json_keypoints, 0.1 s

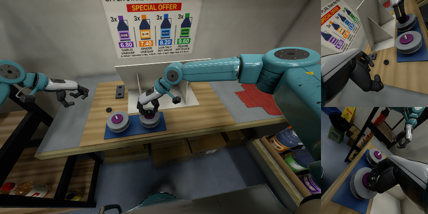R 473 -17 103, 0 -1 -100, 12 99 0, 24, tips 15 27 124, 24 66 125, 6 66 125. L 550 292 144, 0 0 -100, -64 77 0, 18, tips 17 -23 107, 17 -70 108, 6 -43 74. Base. Camera 129 -14 527, 65 -11 -75, -16 -99 0
{"right": {"points": [472.5, -16.5, 222.7, 470.3, -38.8, 102.8, 475.7, 4.5, 102.6], "thumb": [14.7, 27.2, 123.9], "index": [24.2, 66.1, 125.2], "middle": [5.7, 65.8, 124.9]}, "left": {"points": [550.0, 291.6, 263.9, 537.8, 306.4, 143.9, 562.5, 276.9, 143.9], "thumb": [17.0, -23.4, 106.8], "index": [17.0, -70.2, 108.0], "middle": [6.4, -43.4, 74.0]}, "base": [0.0, 0.0, 0.000]}

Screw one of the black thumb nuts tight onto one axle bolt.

{"right": {"points": [472.7, -16.3, 222.6, 467.4, -30.5, 102.7, 478.6, -3.6, 102.6], "thumb": [16.9, 44.1, 119.4], "index": [22.9, 57.6, 123.0], "middle": [5.5, 58.0, 122.0]}, "left": {"points": [550.3, 292.1, 262.8, 538.0, 306.9, 142.8, 562.7, 277.5, 142.8], "thumb": [16.5, -22.5, 107.1], "index": [16.6, -71.0, 107.5], "middle": [6.3, -43.5, 73.9]}, "base": [0.1, -0.1, 0.000]}
